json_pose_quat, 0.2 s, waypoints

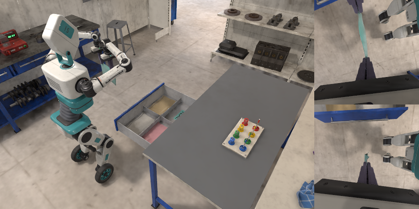R 423 -27 1014, 0 0 -100, -98 21 0, 2. L 459 144 1013, 0 0 -100, -98 21 0, 2. Base. Camera -550 -1347 2052, 56 48 -67, 63 -78 -2
{"right": {"position": [0.423, -0.027, 1.014], "rotation": [0.000, -0.630, 0.777, 0.000], "gripper": 0.002}, "left": {"position": [0.459, 0.144, 1.013], "rotation": [0.002, -0.629, 0.777, 0.000], "gripper": 0.002}, "base": [0.000, 0.000, 0.000]}

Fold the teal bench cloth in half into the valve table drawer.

{"right": {"rotation": [0.000, -0.629, 0.777, 0.000], "gripper": 0.001}, "left": {"gripper": 0.001}, "base": [0.063, 0.000, 0.000]}
